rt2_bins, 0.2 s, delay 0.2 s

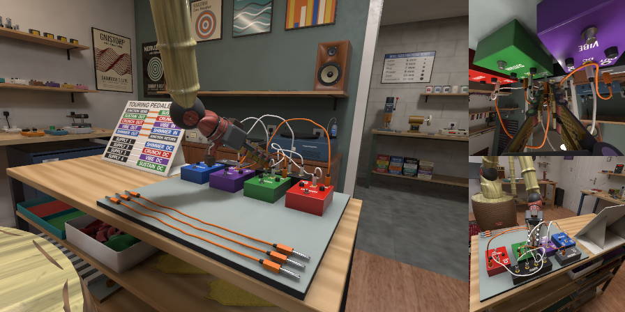R 748 112 108, 81 -34 -47, 39 92 0, 12. Camera 120 -207 253, 81 55 -20, 57 -82 4

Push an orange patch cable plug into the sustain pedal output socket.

0 128 127 122 128 128 128 254
